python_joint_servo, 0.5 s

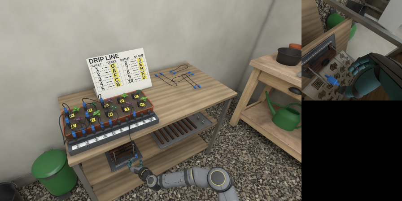R joints 30 82 58 93 0 -40 -147, 661 141 649, 88 -36 -32, 34 93 -12, 39, tips 12 14 105, 18 65 105, 4 65 105. Torso joints 353. Base. Camera 147 273 1544, 71 -32 -63, -40 -91 0
arm.servo_j([0.517, 1.426, 1.020, 1.632, 0.000, -0.695, -2.569])
arm.gripper.move(0.039)
arm.move_thumb(0.012, 0.014, 0.105)
arm.move_index(0.018, 0.065, 0.105)
arm.move_middle(0.004, 0.065, 0.105)
torso.move(0.353)
base.move(0.000, 0.000, 0.000)

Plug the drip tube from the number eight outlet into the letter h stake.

arm.servo_j([0.430, 1.493, 0.976, 1.456, -0.008, -0.680, -2.543])
arm.move_thumb(0.013, 0.014, 0.105)
